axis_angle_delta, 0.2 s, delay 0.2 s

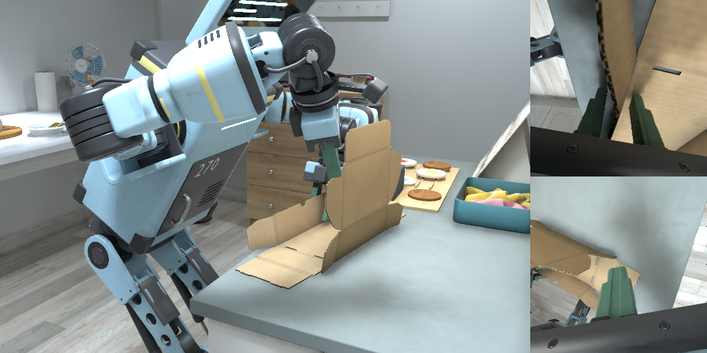R 528 -340 241, 9 42 -90, 32 -87 -37, 0. L 374 31 22, -8 -33 -94, 98 -21 -1, 28. Base. Camera 780 -1100 447, -42 87 -27, 90 44 1

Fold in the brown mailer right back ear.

right position: 0.0 0.0 0.0
left position: 0.0 -0.1 -0.6
base: 0.0 0.0 0.0
